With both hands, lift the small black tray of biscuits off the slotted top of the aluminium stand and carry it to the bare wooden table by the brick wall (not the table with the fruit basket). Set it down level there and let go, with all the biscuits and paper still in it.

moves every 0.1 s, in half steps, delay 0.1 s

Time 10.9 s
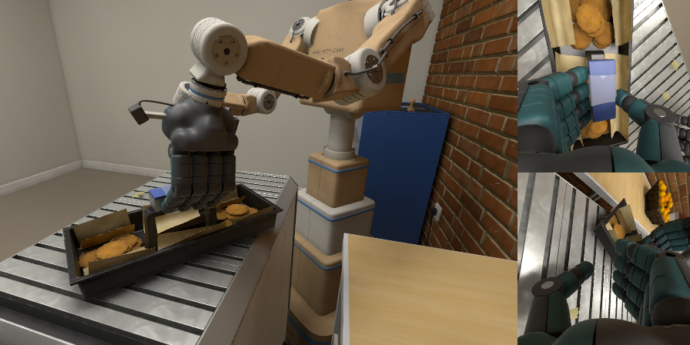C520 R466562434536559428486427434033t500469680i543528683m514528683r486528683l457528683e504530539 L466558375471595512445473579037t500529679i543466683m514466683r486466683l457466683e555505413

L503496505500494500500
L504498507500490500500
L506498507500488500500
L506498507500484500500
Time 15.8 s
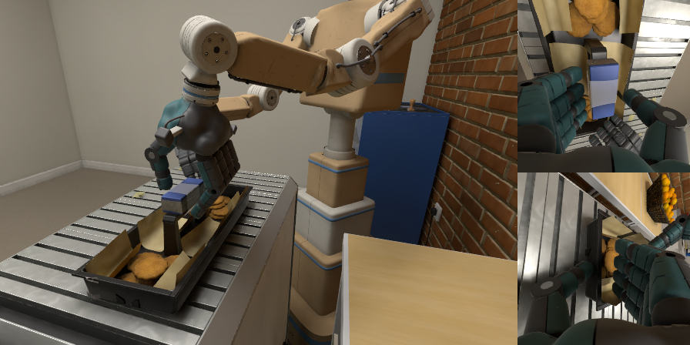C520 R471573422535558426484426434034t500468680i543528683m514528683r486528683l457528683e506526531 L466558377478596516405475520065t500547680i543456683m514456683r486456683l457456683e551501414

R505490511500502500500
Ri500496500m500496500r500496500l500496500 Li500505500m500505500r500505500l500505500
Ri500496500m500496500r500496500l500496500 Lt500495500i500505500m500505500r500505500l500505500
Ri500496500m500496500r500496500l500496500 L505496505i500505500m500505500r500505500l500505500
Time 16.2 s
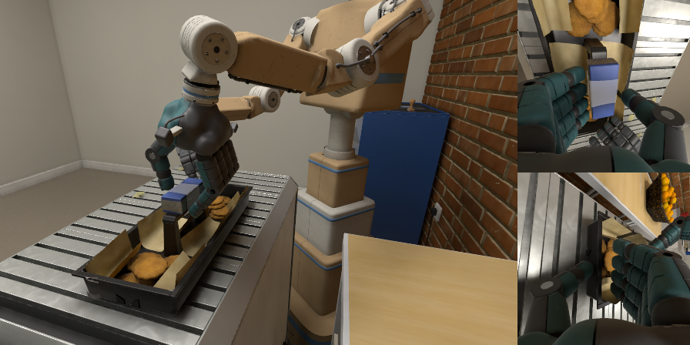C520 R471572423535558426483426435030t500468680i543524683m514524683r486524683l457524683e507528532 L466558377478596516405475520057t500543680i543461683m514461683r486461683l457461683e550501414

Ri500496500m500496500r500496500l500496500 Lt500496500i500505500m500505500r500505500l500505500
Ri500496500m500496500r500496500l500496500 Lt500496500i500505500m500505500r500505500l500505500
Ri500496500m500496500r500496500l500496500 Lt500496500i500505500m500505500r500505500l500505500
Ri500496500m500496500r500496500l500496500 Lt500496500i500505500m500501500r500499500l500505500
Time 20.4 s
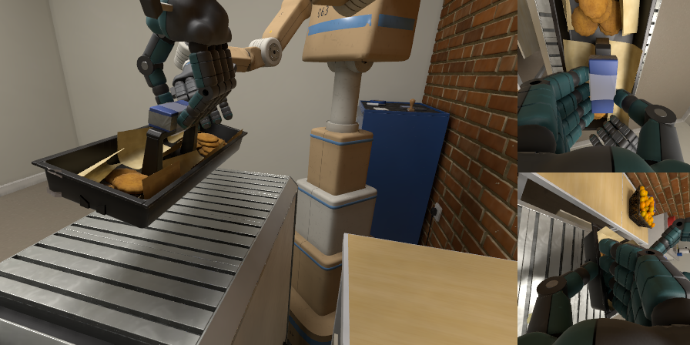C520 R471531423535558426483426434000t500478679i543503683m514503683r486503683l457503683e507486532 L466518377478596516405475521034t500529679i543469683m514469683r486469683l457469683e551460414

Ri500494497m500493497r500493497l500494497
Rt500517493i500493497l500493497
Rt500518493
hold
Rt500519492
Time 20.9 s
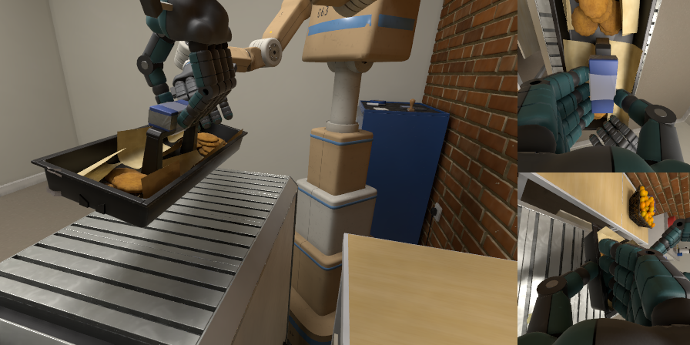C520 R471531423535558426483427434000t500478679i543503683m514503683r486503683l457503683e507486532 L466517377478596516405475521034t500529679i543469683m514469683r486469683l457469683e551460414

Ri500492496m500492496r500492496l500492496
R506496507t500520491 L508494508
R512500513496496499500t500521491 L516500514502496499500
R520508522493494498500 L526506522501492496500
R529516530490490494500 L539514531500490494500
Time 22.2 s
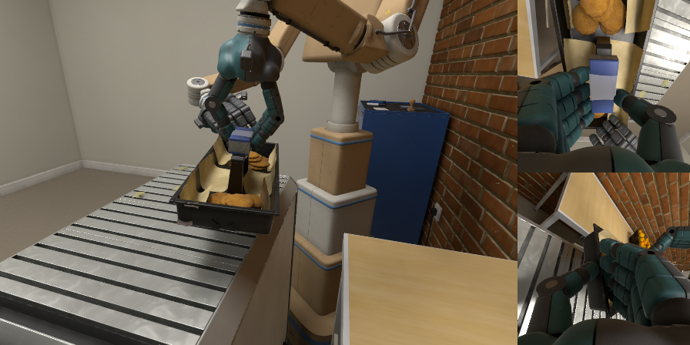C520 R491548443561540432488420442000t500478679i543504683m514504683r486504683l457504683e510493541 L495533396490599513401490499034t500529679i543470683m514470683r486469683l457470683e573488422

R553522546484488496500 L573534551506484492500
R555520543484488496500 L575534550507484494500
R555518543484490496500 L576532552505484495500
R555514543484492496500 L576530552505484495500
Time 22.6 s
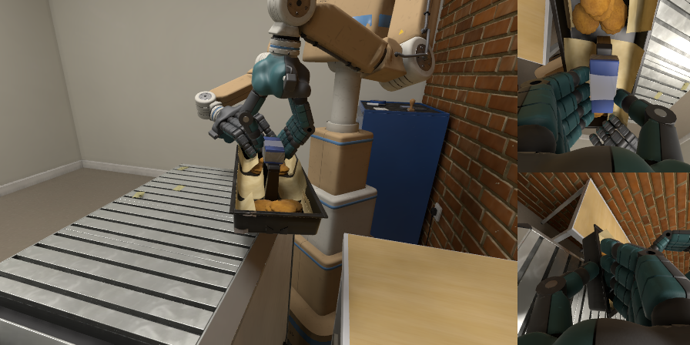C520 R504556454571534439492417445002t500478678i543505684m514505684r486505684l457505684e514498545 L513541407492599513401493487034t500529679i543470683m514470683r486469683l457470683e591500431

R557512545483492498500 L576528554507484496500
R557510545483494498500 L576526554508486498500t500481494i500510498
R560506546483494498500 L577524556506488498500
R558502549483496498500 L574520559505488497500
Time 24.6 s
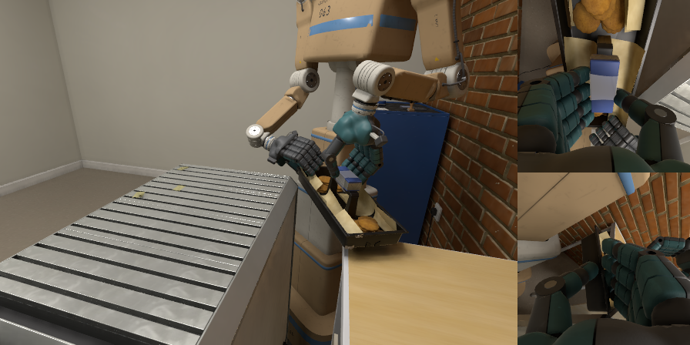C520 R551583490580528447496415448004t500477678i543507685m514507685r486507685l457507685e549512564 L565571443492598520403497475034t500529679i543469683m514470683r486469683l457470683e641508472

R502490493487506499500 L502504506
hold
hold
hold
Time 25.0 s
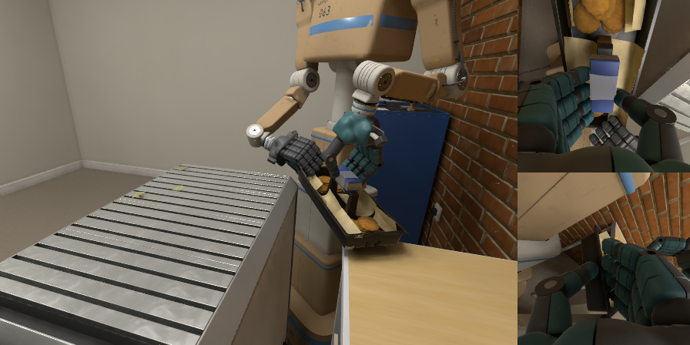C520 R551583490580528448496415448004t500477678i543507685m514507685r486507685l457507685e549512564 L565571443492598520403497475034t500529679i543469683m514470683r486469683l457470683e641508472

hold
hold
hold
hold
hold
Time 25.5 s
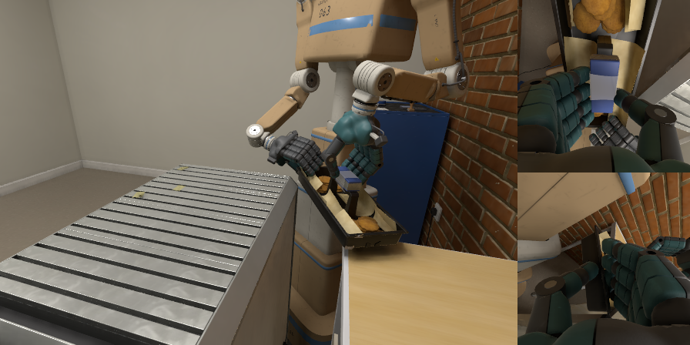C520 R551583490580528448496415448004t500477678i543507685m514507685r486507685l457507685e549512564 L565571443492598520403497475034t500529679i543469683m514470683r486469683l457470683e641508472

hold
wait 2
R500494494 L502506506
R500498494 L502512506
R500500494 L500514506
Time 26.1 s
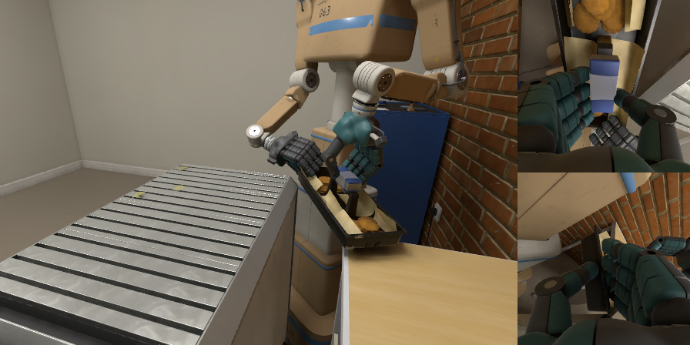C520 R551583490580528448496415448004t500477678i543507685m514507685r486507685l457507685e549512564 L565572443492598520403497475034t500529679i543469683m514470683r486469683l457470683e641508472

R500500494 L500514506
R500500494 L502514506
R502500493 L502514508
R502500493 L502514508
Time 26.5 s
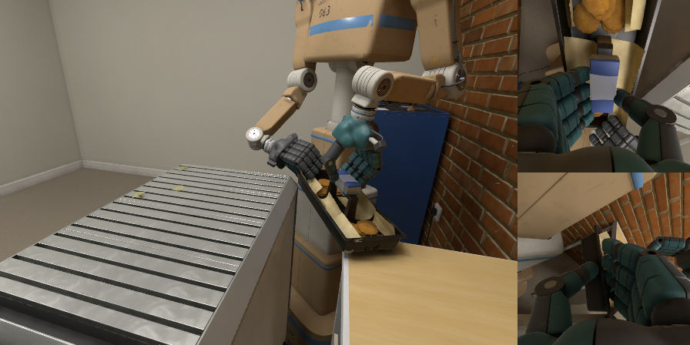C520 R551586490580528448496415448004t500477678i543507685m514507685r486507685l457507685e546512563 L565574443492598520403497475034t500529679i543469683m514470683r486469683l457470683e641508473

R500500492 L502514508
R500500492 L502514508
R502500491 L502514508
R502500491 L502514508
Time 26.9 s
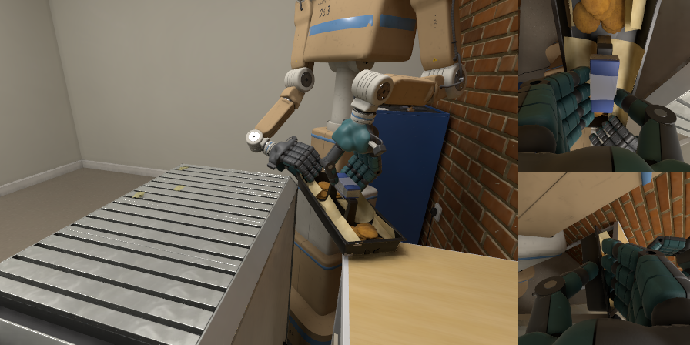C520 R551589490580528448496415448004t500477678i543507685m514507685r486507685l457507685e543511562 L565577443492598520403497475034t500529679i543469683m514470683r486469683l457470683e640509474

R502498491 L502514506
R501492502500500500500 L501492504500498500500
hold
hold
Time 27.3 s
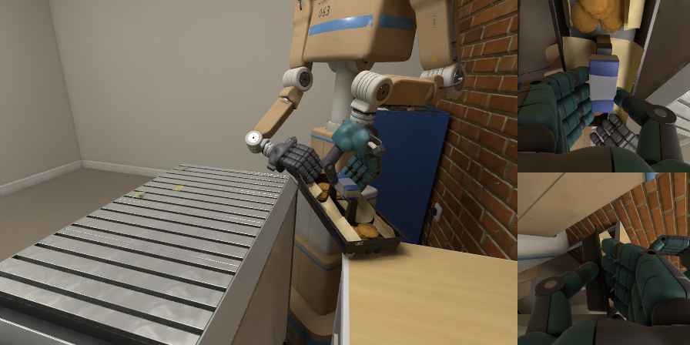C520 R550589490581530450497416445002t500478678i543506684m514506684r486506684l457506684e541511561 L565576444492598520403497475034t500529679i543470683m514470683r486469683l457470683e640509474

R503496503489506499500
hold
hold
hold
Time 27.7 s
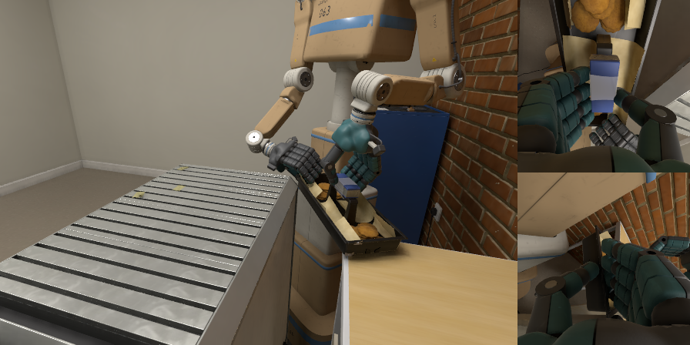C520 R551589490581530449497415447003t500478678i543506684m514506684r486507684l457506684e542511561 L565577444492598520403497475034t500529679i543470683m514470683r486469683l457470683e640509474

hold
hold
R501494504
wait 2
L501500504503496497500
R501496502 L502504506
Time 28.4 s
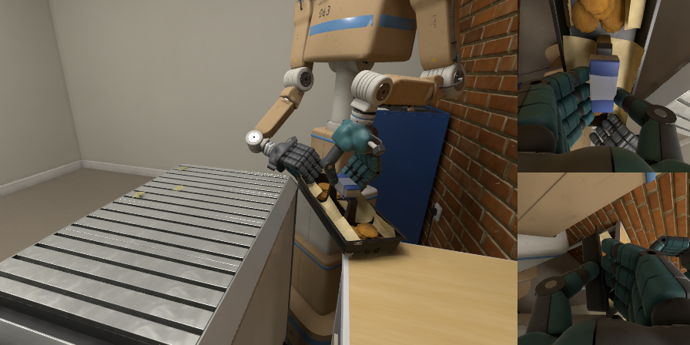C520 R551589490581530449497416446003t500478678i543506684m514506684r486507684l457506684e542511561 L565577444492598520403497475034t500529679i543470683m514470683r486469683l457470683e640509474

R501498502 L501504504502496499500
L501504504
R501496502 L503504503
hold
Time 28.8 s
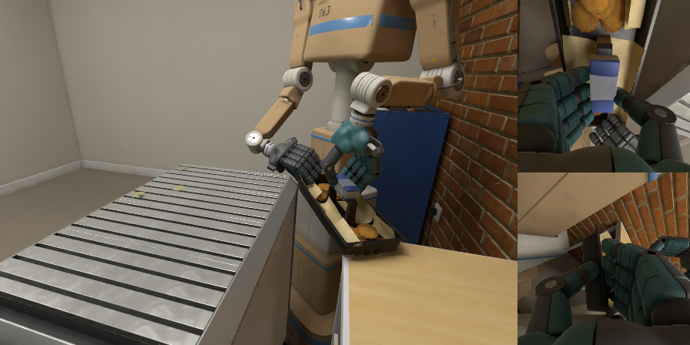C520 R551590490581530449497416446003t500478678i543506684m514506684r486506684l457506684e541511561 L565578444492597521403498475034t500529679i543470683m514470683r486469683l457470683e640509474

Lm500512496r500513496
hold
R501496502498502501500
hold
hold
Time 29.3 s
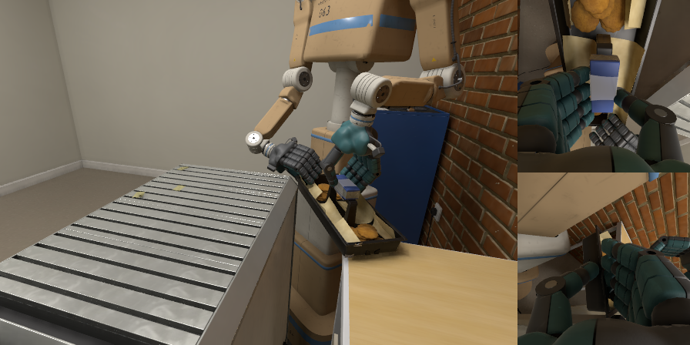C520 R551590490581531451498417445002t500478678i543506684m514506684r486506684l457506684e541511560 L565578444492598521403498475034t500530679i543470683m514470683r486470683l457470683e640509474

hold
Lt500482494
R501496504496502499500t500519493i500491495m500491495r500491495l500491495
Rt500505499i500507499m500507499r500507500l500507499
Rt500487502i500521500m500521500r500519500l500521500
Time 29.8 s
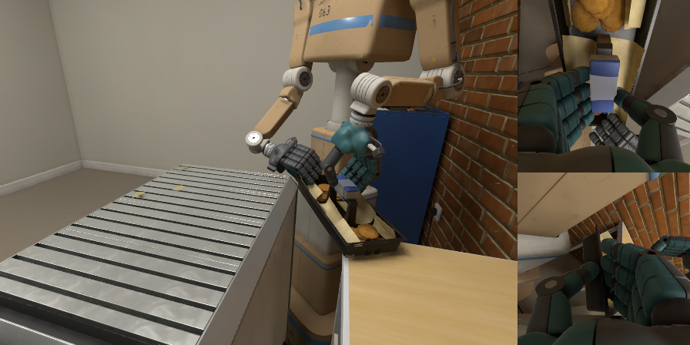C520 R551591490581531451498417444002t500478678i543506684m514506684r486506684l457506684e541510560 L565578444493597521403498475034t500530679i543470683m514470683r486470683l457470683e640509474

Rt500479503i500527500m500527500r500526501l500527500
Rt500476503r500521500
Rt500483501i500516499m500516499r500517499l500516499
Rt500492500i500510499m500510499r500510499l500510499
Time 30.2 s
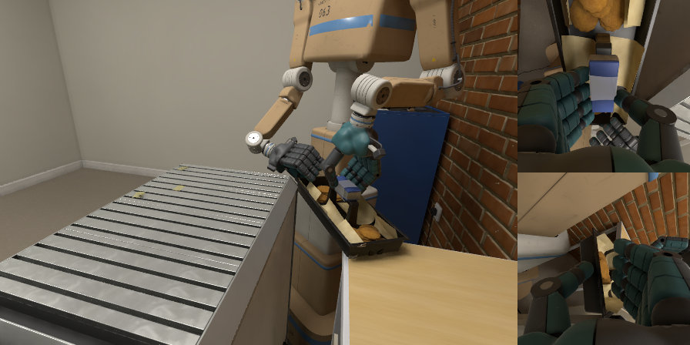C520 R551590490581530450497416446039t500465680i543529684m514529684r486529684l457529684e541511561 L565579444492598521403498474034t500530679i543470683m514470683r486470683l457470683e640509474

hold
Ri500503500m500503500r500503500l500503500
hold
hold
hold
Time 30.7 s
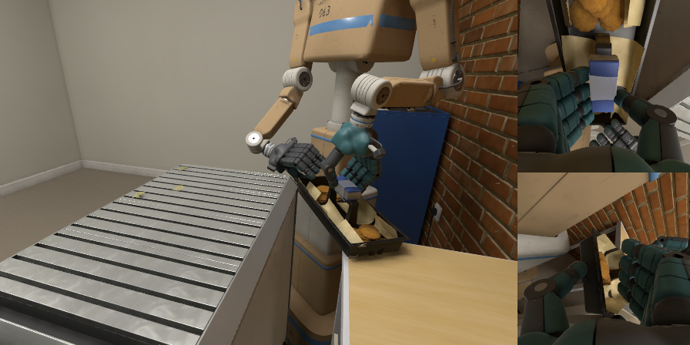C520 R551590490581530449497416446056t500457680i543539683m514539683r486539683l457539683e541511561 L565579444492598521404498473034t500530679i543470683m514470683r486470683l457470683e640509474

hold
hold
R499498502496502499500
R499498502496504499500
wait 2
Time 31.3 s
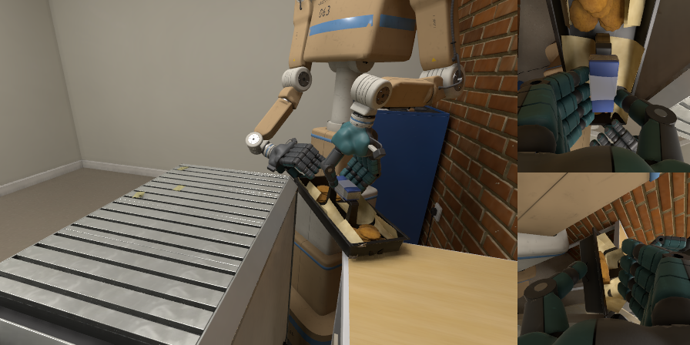C520 R551590490580528447496415448056t500457680i543539683m514539683r486539683l457539683e540511561 L565579444492598521404498473034t500530679i543470683m514470683r486470683l457470683e640509474

L501496502502500499500
hold
R501496502 L502496493502502499500
R500494500 L506496484502506499500
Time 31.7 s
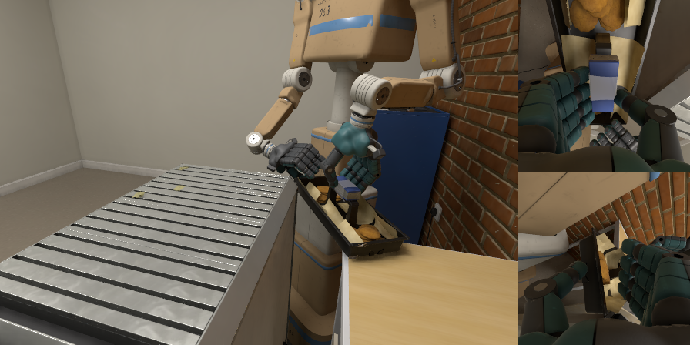C520 R551590490580528447496415448056t500457680i543539683m514539683r486539683l457539683e541511561 L565579444493597521404499474034t500530679i543470683m514470683r486470683l457470683e640509474

R499492502 L510498468502512501500
R497492505 L513500455502518501500
R492492510 L517500440502520499500
R487490514 L519500429502522499500
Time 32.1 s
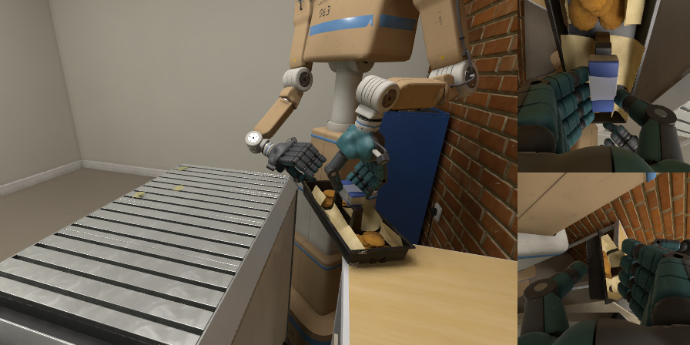C520 R550589490580529447496415448056t500457680i543539683m514539683r486539683l457539683e541511562 L567580435495597523401498484034t500530679i543470683m514470683r486470683l457470683e642507464

R482486517 L519500425501520502500
R478484520 L517498425501516502500t500482495i500510497
R477484523 L516498426502514499500
R477484523 L513498424502514499500
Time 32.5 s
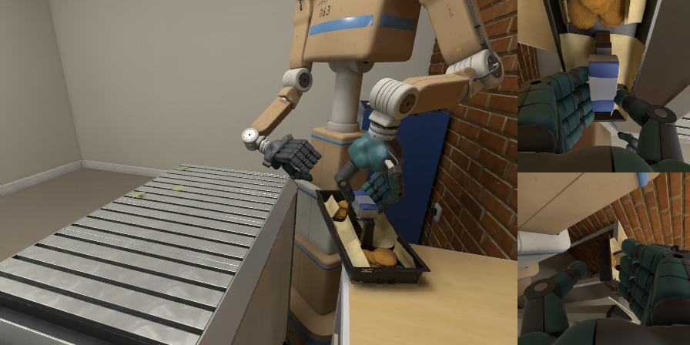C520 R546587494580529447496415448056t500457680i543539683m514539683r486539683l457539683e541511564 L571580418498597524400498498034t500530679i543470683m514470683r486470683l457470683e643503447

R476482521 L513498424502512499500
R476484519 L513496424502508499500
R482486517 L511496425500506500500
R487488514 L509498423500504500500
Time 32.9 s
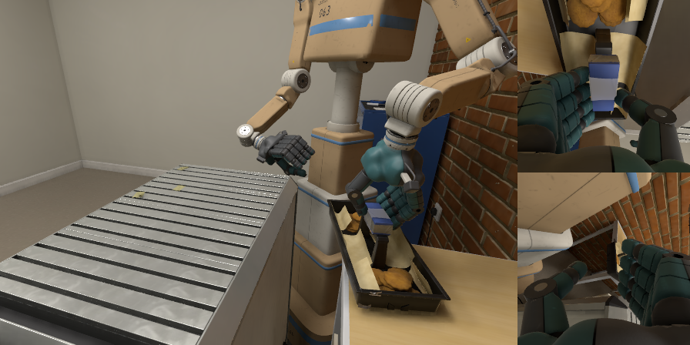C520 R540584498580529447496415448056t500457680i543539683m514539683r486539683l457539683e540512568 L574581401500597526400498506034t500530679i543471683m514471683r486470683l457471683e640498433

R494494510 L509498423502504499500
R497496505 L509496423502504499500
L509498423500504500500
L509500423500504500500
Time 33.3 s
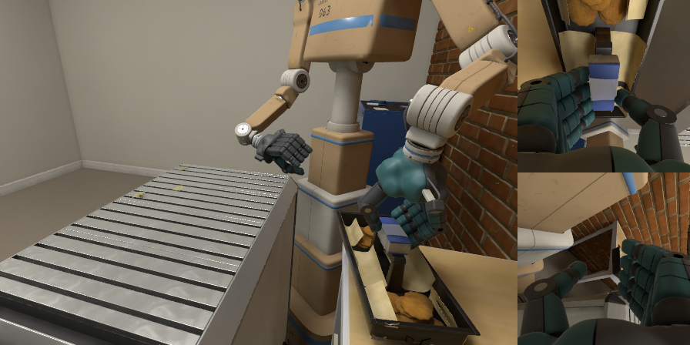C520 R539583499580528447496415448056t500457680i543539683m514539683r486539683l457539683e540512569 L575582383501596527400498509034t500531680i543471683m514471683r486471683l457471683e633493422

L510502427499506498500
L511506431499506498500
L511508439499506498500
L510508452499506498500
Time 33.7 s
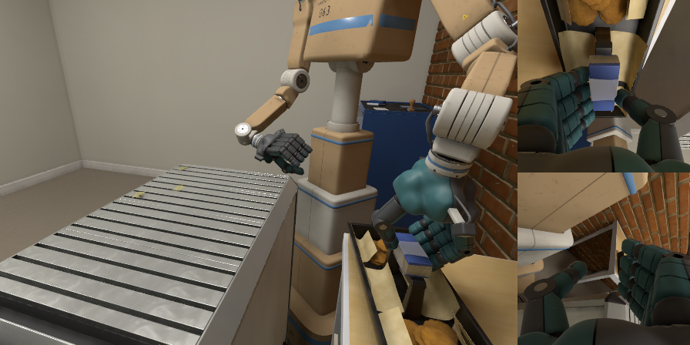C520 R539583499580528447496415448056t500457680i543539683m514539683r486539683l457539683e540512569 L577582367502596528401498513034t500531680i543471683m514471683r486471683l457471682e622488413

L508510469499506498500
L508510481
L507508494t500477492i500508498m500508498r500508498
hold
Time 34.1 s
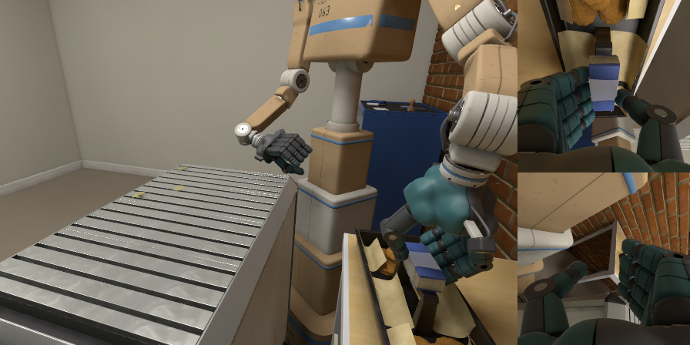C520 R539583499580528447496415448056t500457680i543539683m514539683r486539683l457539683e540512569 L578582360503596528401498516034t500531680i543471682m514471682r486471682l457471682e612484408

hold
hold
hold
hold
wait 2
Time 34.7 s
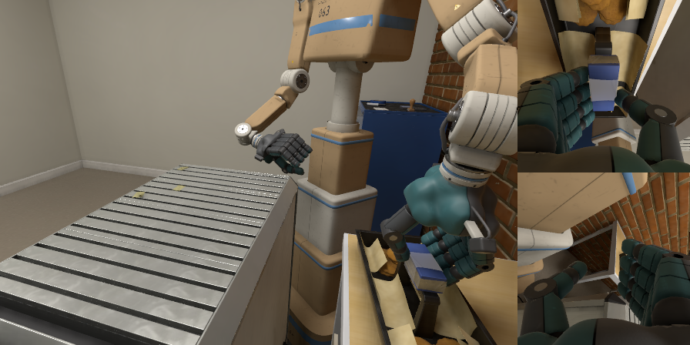C520 R539583499580528447496415448056t500457680i543539683m514539683r486539683l457539683e540512569 L578582360503596528401499516034t500530679i543471683m514471683r486471683l457471683e612484408

Lt500481493i500508498m500508498r500508498l500507498
Lt500492497i500503499m500503499r500503499l500503499
L505506505t500501500i500499500m500499500r500499500l500499500
Lt500501500
L504502507t500501500i500498500m500498500r500498500l500498500
L502496508t500501500i500497500m500497500r500497500l500497500
L504486507498500501500t500504500i500495500m500495500r500495500l500495500
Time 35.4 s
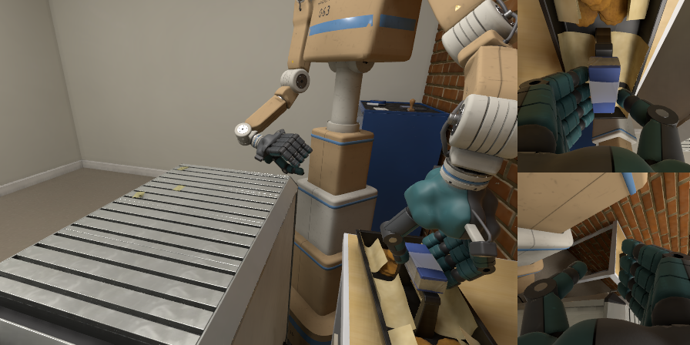C520 R539583499580528447496415448056t500457680i543539683m514539683r486539683l457539683e540512569 L578583360503596528401499516039t500533679i543469683m514469683r486469683l457469683e612485408

L504474509t500513501i500489501m500489501r500489501l500490501
L504460507t500521501i500485501m500485501r500485501l500485501
L503446505t500519501
L503430505t500511500
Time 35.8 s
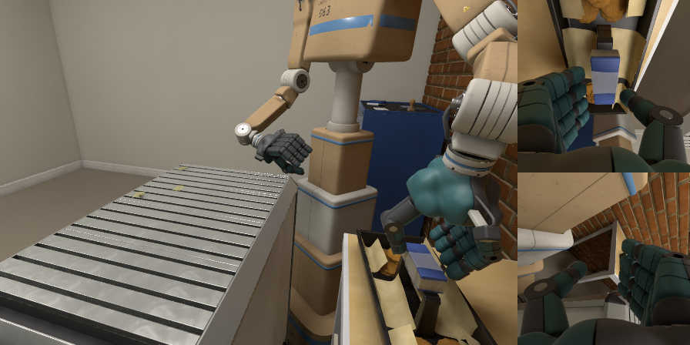C520 R539583499580528447496415448056t500457680i543539683m514539683r486539683l457539683e540512569 L579577360503596527401499516062t500545680i543457684m514457684r486457684l457457684e618485409

L504420507t500504500
L504418507
L504426507i500499500m500499500r500499500l500499500
L503438505
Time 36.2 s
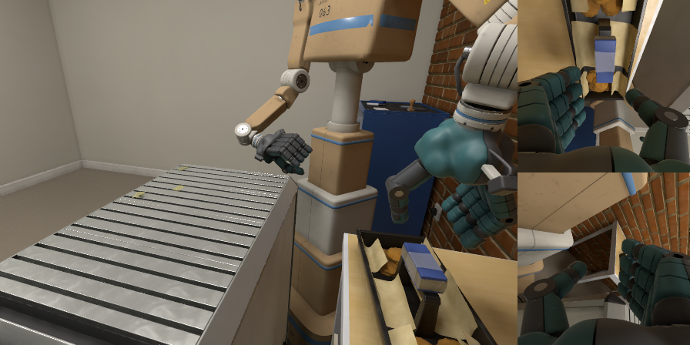C520 R539583499580528447496415448056t500457680i543539683m514539683r486539683l457539683e539512569 L579559361503597526401499516073t500552680i543453684m514453684r486453684l457453684e631478406

L503452505
L503472503
L501488504
hold
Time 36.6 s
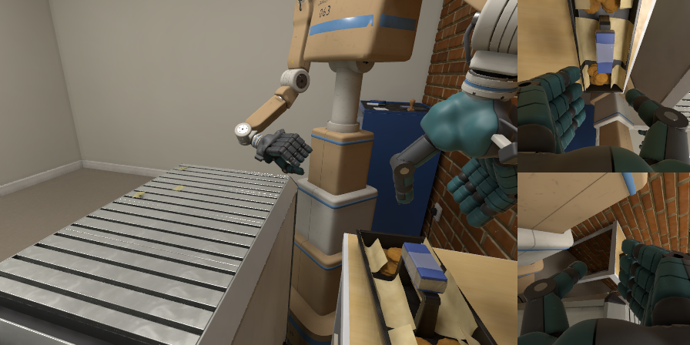C520 R539583499580528447496415448056t500457680i543539683m514539683r486539683l457539683e539512569 L580553361503596527401499516074t500552680i543452684m514452684r486452684l457452684e633475405

hold
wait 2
L501496502
L501498502
hold
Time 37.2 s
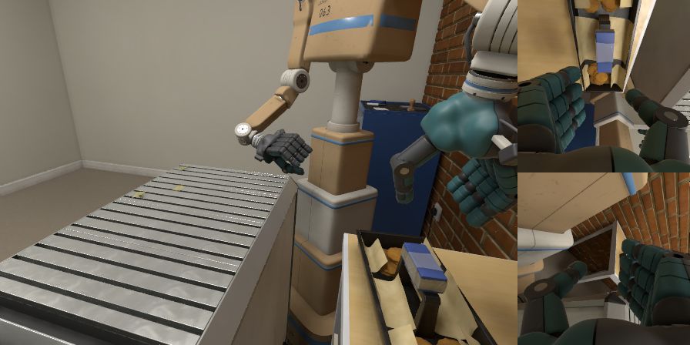C520 R539583499580528447496415448056t500457680i543539683m514539683r486539683l457539683e540512569 L580553361503596527401499516074t500552680i543452684m514452684r486452684l457452684e633475404

L501496502
hold
hold
hold
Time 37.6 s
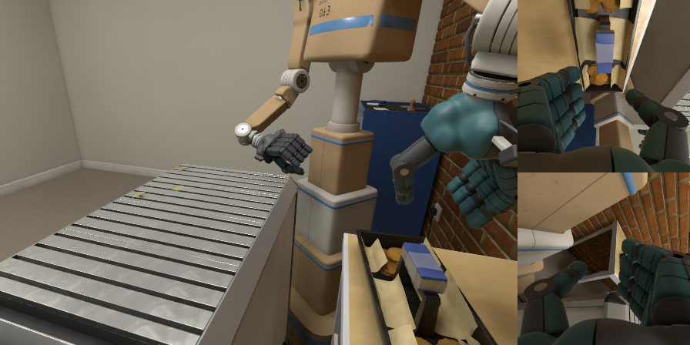C520 R539583499580528447496415448056t500457680i543539683m514539683r486539683l457539683e540512569 L580553361503596527401499516074t500552680i543452684m514452684r486452684l457452684e633475404

hold
hold
hold
hold
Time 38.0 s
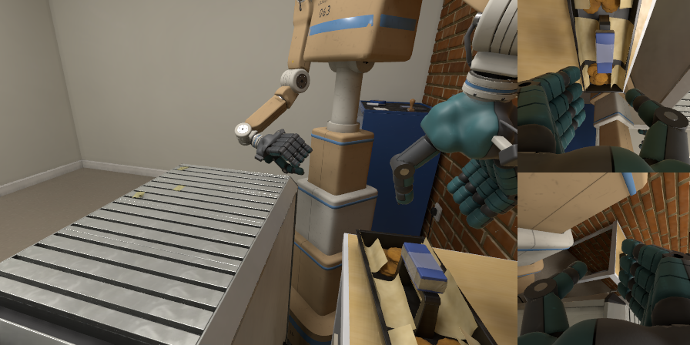C520 R539583499580528447496415448056t500457680i543539683m514539683r486539683l457539683e540512569 L580553361503596527401499516074t500552680i543452684m514452684r486452684l457452684e633475404

done
